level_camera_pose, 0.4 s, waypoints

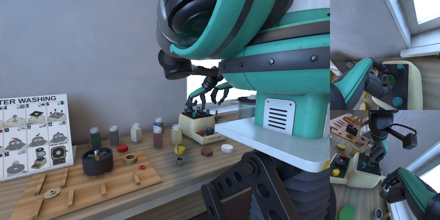R 305 193 942, -26 96 2, -96 -26 6, 10, tips 15 35 124, 21 59 125, 4 60 125, -12 60 122, -27 62 109. L 167 219 867, 0 100 0, 87 0 -49, 39, tips 15 -20 124, 24 -74 125, 6 -74 125, -10 -40 66, -21 -39 59. Base. Camera 343, -1 24 97, 100 3 0
R576548485474596502404474506010t500500500i500500500m500500500r500500500l500500500 L542555467500600500587500451039t500500500i500500500m500500500r500500500l500500500 B500500500

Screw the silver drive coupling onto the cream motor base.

L542555467500600500587500451025t500493500i500509500m501507500r500500499l500500499
